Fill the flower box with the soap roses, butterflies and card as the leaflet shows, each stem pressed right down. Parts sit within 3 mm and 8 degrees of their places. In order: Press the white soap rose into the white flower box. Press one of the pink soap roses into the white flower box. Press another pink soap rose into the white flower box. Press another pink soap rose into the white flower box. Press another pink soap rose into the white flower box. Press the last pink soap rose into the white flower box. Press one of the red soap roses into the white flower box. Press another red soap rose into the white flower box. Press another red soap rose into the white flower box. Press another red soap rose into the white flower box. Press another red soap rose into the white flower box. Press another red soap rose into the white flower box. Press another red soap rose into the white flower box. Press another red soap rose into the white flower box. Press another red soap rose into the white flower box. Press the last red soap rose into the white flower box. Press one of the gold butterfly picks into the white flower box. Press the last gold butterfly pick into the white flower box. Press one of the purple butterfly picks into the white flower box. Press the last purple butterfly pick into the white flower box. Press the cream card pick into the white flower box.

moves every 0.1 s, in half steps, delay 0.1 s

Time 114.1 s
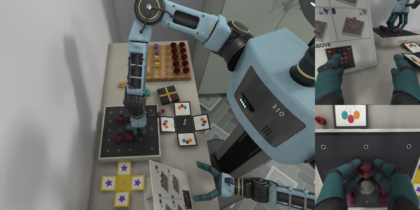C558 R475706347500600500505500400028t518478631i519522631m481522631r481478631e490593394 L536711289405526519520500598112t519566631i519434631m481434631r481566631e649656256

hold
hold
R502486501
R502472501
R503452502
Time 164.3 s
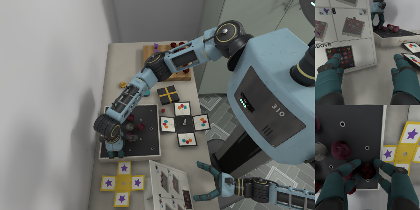C558 R453705322499600500504500400028t518477632i519522631m481523631r481477631e497646384 L536711289405526519520500598112t519566631i519434631m481434631r481566631e649656256

R501486498r500501500
R503470500
R505452506
R509440517
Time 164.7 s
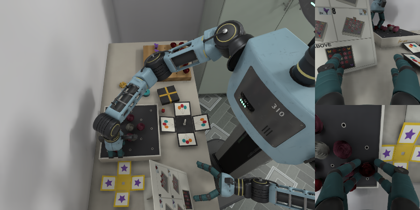C558 R453701322499600500504500400028t519478631i519522631m481522631r481478631e496645385 L536711289405526519520500598112t519566631i519434631m481434631r481566631e649656256

R522444544
R534456571501500498500
R543472598
R547486614
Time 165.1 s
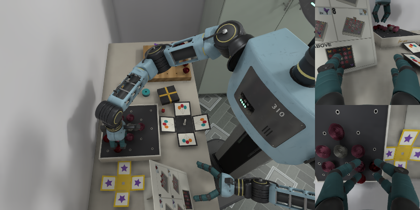C558 R457693330499600500504500400028t519478631i519522631m481522631r481478631e497644393 L536711289405526519520500598112t519566631i519434631m481434631r481566631e649656256

R549494618
R551498617
R554498614
R557498614
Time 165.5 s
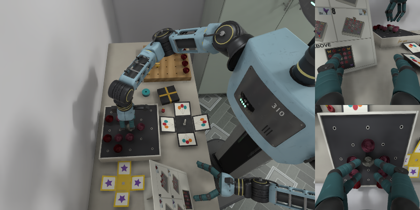C558 R465692350499600500504500400028t519478631i519522631m481522631r481478631e504641413 L536711289405526519520500598112t519566631i519434631m481434631r481566631e649656256

R555500615
R553500618
R550502619
R551500617
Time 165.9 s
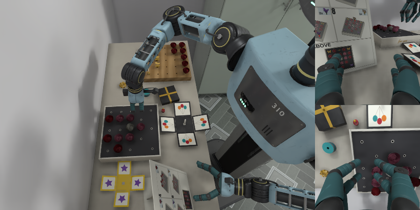C558 R474692370499600500504500400028t519478631i519522631m481522631r481478631e515628431 L536711289405526519520500598112t519566631i519434631m481434631r481566631e649656256

R554496617
R557494616500498497500
R557496616e566364513
R556498618
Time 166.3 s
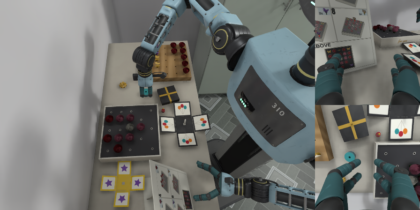C558 R483692391499600500505500400028t519478631i519522631m481522631r481478631e526604441 L536711290405526519520500598112t519566631i519434631m481434631r481566631e649656256

R555500620
R556500621
R555500620
R553500618
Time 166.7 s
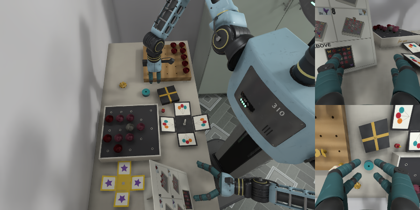C558 R493693414500600499505499400028t519478631i519522631m481522631r481478631e539582439 L536711290405526519520500598112t519566631i519434631m481434631r481566631e649656256

R553500618
R553500616
R551500617
R551500617
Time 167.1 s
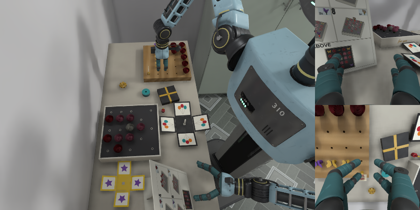C558 R501693432500600499505499400028t519478631i519522631m481522631r481478631e545577438 L536711290405526519520500598112t519566631i519434631m481434631r481566631e649656256

R551502617
R553502616
R555500615
R557500614
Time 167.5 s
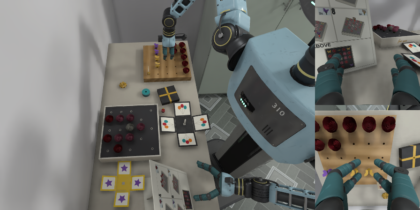C558 R510693453500600499505499400028t519478631i519522631m481522631r481478631e554578439 L536711290405526519520500598112t519566631i519434631m481434631r481566631e649656256

R553508606
R545516592
R533526573
R522534550
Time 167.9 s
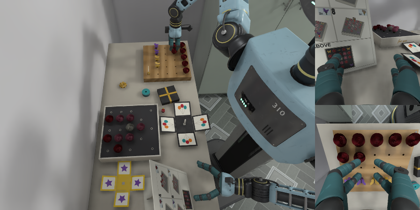C558 R519696473500600499505499400028t519478631i519522631m481522631r481478631e561585442 L536711290405526519520500598112t519566631i519434631m481434631r481566631e649656256

R511536526
R503532510
hold
R498508499
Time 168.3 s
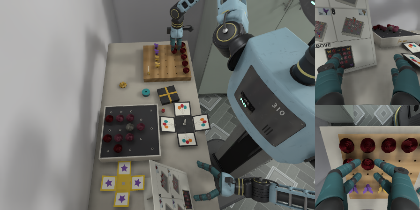C558 R521701477500600499505499400028t519478631i519522631m481522631r481478631e560589444 L536711290405526519520500598112t519566631i519434631m481434631r481566631e649656256

hold
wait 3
R500498497
R499498494
hold
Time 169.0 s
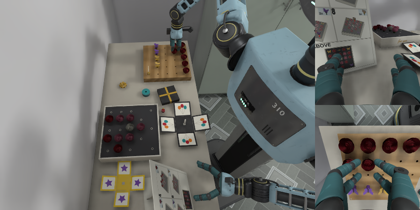C558 R521702477500600500505500400028t519478631i519522631m481522631r481478631e559590444 L536711290405526519520500598112t519566631i519434631m481434631r481566631e649656256

hold
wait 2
R498504499
R497508498
R497512498
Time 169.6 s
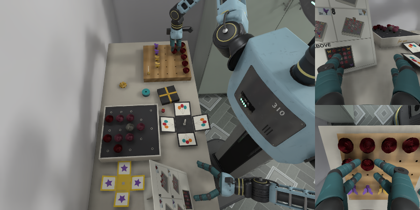C558 R520702476500600500505500400028t519478631i519522631m481522631r481478631e559590444 L536711290405526519520500598112t519566631i519434631m481434631r481566631e649656256

R498514496
R498514496
R500514497
R500514497
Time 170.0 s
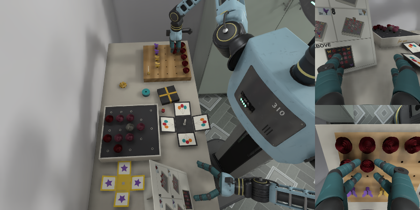C558 R520705476500600500505500400028t519478631i519522631m481522631r481478631e558592445 L536711290405526519520500598112t519566631i519434631m481434631r481566631e649656256

R501514498
R500514497
R500512497
R500512497
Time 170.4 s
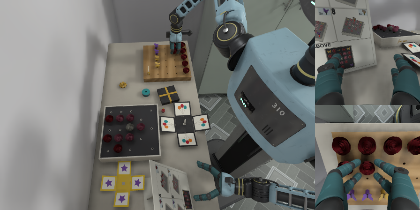C558 R520707476500600500505500400028t519478631i519522631m481522631r481478631e557593445 L536711290405526519520500598112t519566631i519434631m481434631r481566631e649656256

R498510499
hold
hold
hold
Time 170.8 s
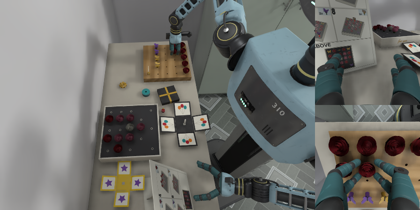C558 R520710476500600500505500400028t519478631i519522631m481522631r481478631e556594446 L536711290405526519520500598112t519566631i519434631m481434631r481566631e649656256

Rt500503500i500498500m500497500r500503500
Rt500509500i500491500m500491500r500509500
Rt500504499i500494499m500494498r500506498
Rt500506500i500495500m500495500r500506500
Rt500505500i500496500m500495500r500505500
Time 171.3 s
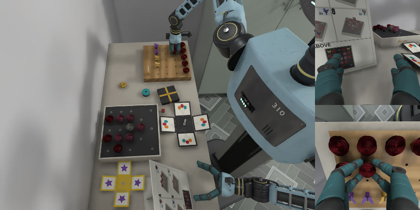C558 R520710476500600500505500400016t519484631i519516631m481516631r481484631e556594446 L536711290405526519520500598112t519566631i519434631m481434631r481566631e649656256

Rm500497500
Rt500501499i500497499m500497499r500503499
Rt500503498i500492497m500492497r500507497
Rt500507496i500488494m500487494r500511494
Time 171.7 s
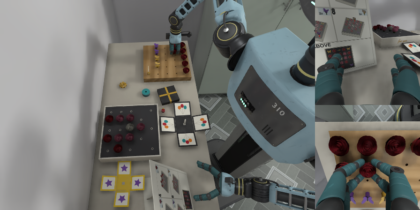C558 R520709476500600500505500400012t519486631i519515631m481515631r481486631e556594446 L536711290405526519520500598112t519566631i519434631m481434631r481566631e649656256

Ri500489495r500511495
hold
Rm500492497
Rm500495498
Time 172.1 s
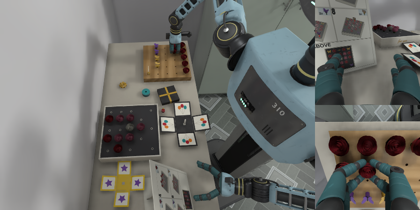C558 R520709476500600500505500400005t519491628i519512629m481508628r481488630e556594446 L536711290405526519520500598112t519566631i519434631m481434631r481566631e649656256

hold
hold
R500492497
R500482497
R500466497
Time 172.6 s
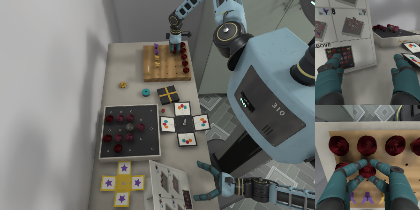C558 R520709476500600500505500400004t519492628i519512629m481507628r481488630e556594446 L536711290405526519520500598112t519566631i519434631m481434631r481566631e649656256

R501452496
R498436493
R496424489
R485420471e517444478
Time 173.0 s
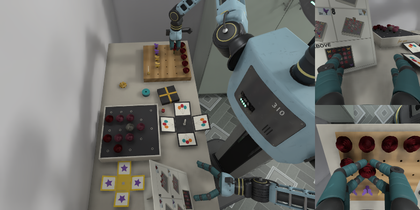C558 R519700476500600500505500400004t519492628i519512629m481507628r481488630e560587443 L536711290405526519520500598112t519566631i519434631m481434631r481566631e649656256

R471424445
R456440416
R446460396
R442480388
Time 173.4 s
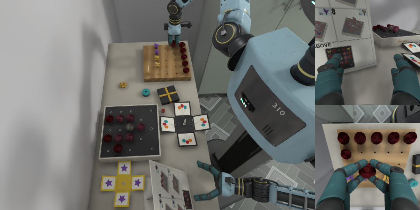C558 R515689468500600501505501400004t519492628i519512629m481507628r481488630e561579440 L536711290405526519520500598112t519566631i519434631m481434631r481566631e649656256

R441494387
R441500390
R443500391
R443498391
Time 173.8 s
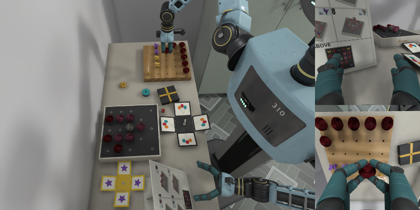C558 R505687449500600501505501400004t519492628i519512629m481507628r481488630e555574438 L536711290405526519520500598112t519566631i519434631m481434631r481566631e649656256

R443498391
R443500391
R443502391
R441502390
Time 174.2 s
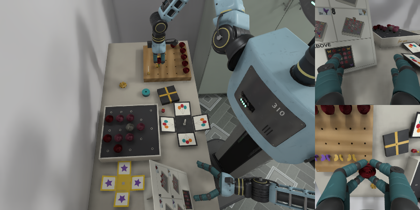C558 R494686428501600501505501400004t519492628i519512629m481507628r481488630e544576438 L536711290405526519520500598112t519566631i519434631m481434631r481566631e649656256

R441502387
R443500386
R445500388
R447498389
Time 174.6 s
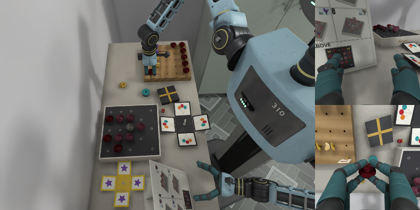C558 R485687411501600501505501400004t519492628i519512629m481506628r481488630e536583439 L536711290405526519520500598112t519566631i519434631m481434631r481566631e649656256

R447500392
R447498392
R445496390
R444496389
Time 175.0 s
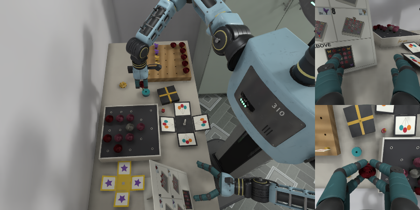C558 R475687392501600500506500400004t519492628i519512629m481506628r481488630e525601440 L536711290405526519520500598112t519566631i519434631m481434631r481566631e649656256

R443496391
R441496390
R442494385
R442498385
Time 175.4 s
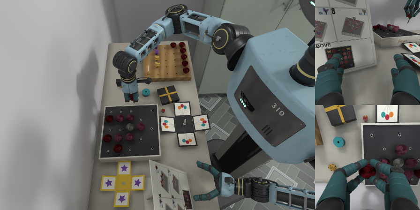C558 R465686373501600500505500400003t519492628i519512629m481506628r481488630e515631431 L536711290405526519520500598112t519566631i519434631m481434631r481566631e649656256

R444502389
R450514401
R459524416
R472536438
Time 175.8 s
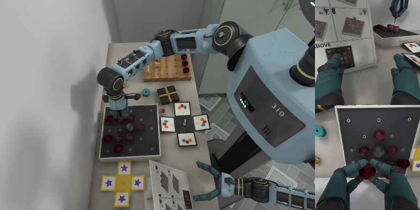C558 R455687354502600500505500400003t519492628i519512629m481506627r481488630e504643411 L536711289405526519520500598112t519566631i519434631m481434631r481566631e649656256

R484544462
R492542484
R498532496
R500520500
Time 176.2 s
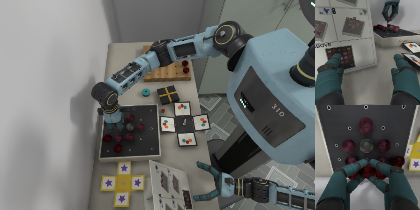C558 R451694345501600500505500400003t519492628i519512629m481506627r481488630e501646402 L536711289405526519520500598112t519566631i519434631m481434631r481566631e649656256

R502510501502500501500
hold
hold
hold
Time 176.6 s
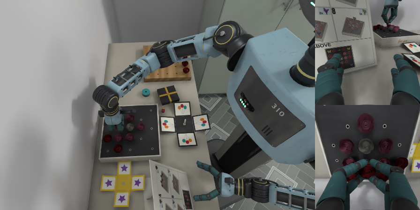C558 R451697345501600501505501400003t519492628i519512629m481506627r481488630e502647402 L536711289405526519520500598112t519566631i519434631m481434631r481566631e649656256

hold
hold
R503498502
hold
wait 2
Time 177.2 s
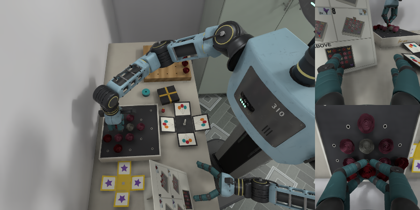C558 R451696346500600501505501400003t519492628i519512629m481506627r481488630e502646402 L536711289405526519520500598112t519566631i519434631m481434631r481566631e649656256

hold
R502500501
hold
R502502504
hold
R502500501
hold
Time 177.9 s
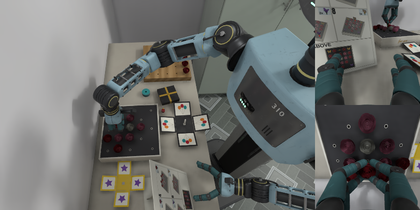C558 R451697346500600501505501400003t519492628i519512629m481506627r481488630e502646403 L536711289405526519520500598112t519566631i519434631m481434631r481566631e649656256

hold
R503500500
R501504498
R501508498
R500508500
R502508501
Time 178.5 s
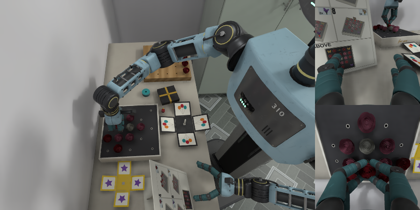C558 R451698346500600501505501400003t519492628i519512629m481506627r481488630e502647402 L536711289405526519520500598112t519566631i519434631m481434631r481566631e649656256

R502508501
R503508502
R503510502
R500512503
